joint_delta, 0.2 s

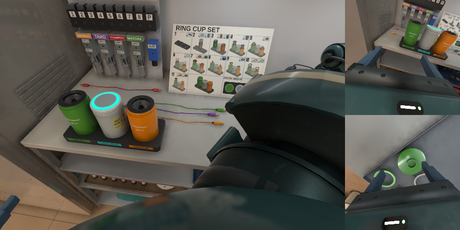R joints 92 142 -96 99 -92 86 -56, 27 -653 86, 0 0 -100, 23 -97 0, 98. L joints 47 72 -80 129 -54 -12 -63, 433 129 128, 66 -73 -18, -74 -67 0, 105. Torso joints 403. Base. Head -48 46. Camera 84 -60 483, 47 -52 -72, -74 -67 0

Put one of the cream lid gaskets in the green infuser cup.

R524484471357491482373500 L487497508495483500510500 T504 B500500500 E500500
